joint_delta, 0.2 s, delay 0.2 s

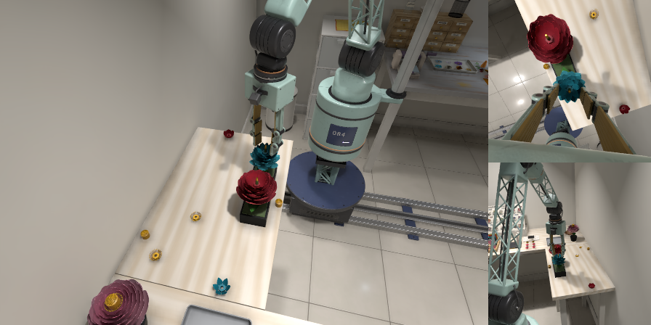R joints 29 22 117 0 40 0, 579 -304 186, 0 0 -100, -49 -87 0, 59. Torso joints 21. Base. Camera 1278 -208 788, -69 -17 -70, -23 97 0

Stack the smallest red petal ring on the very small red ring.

R500499499499503501503 B500500500
